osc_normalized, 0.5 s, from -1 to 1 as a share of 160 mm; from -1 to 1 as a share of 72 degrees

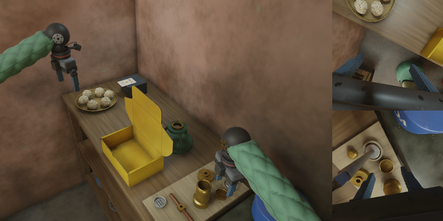R 774 -108 74, 0 0 -100, -48 -88 0, 62. L 641 602 248, 0 0 -100, 0 -100 0, 110. Base. Camera 208 -313 804, 61 52 -59, 66 -75 3

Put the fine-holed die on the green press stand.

[0.013, 0.019, -0.133, 0.006, -0.001, 0.004, -0.05, 0.000, 0.000, 0.000, 0.000, 0.000, 0.000, -1.00, 0.000, -0.001, -0.001]
